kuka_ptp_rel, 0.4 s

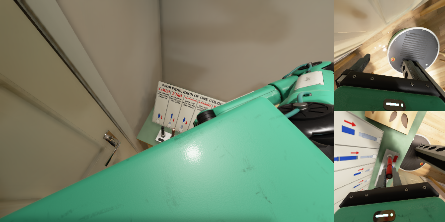R joints 42 67 -99 137 -145 71 10, 249 -272 985, 0 0 -100, -95 32 0, 17. L joints -36 24 -19 95 8 -53 25, 130 289 706, 0 0 -100, 0 -100 0, 110. Torso joints 900. Base. Head -26 60. Camera 111 -30 1674, 45 -22 -87, -43 -90 0

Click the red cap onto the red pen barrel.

R: PTP_REL {A1 -0.34, A2 -0.38, A3 -0.06, A4 -0.73, A5 -0.32, A6 -0.39, A7 -0.02}
R: GRIP(0.2)
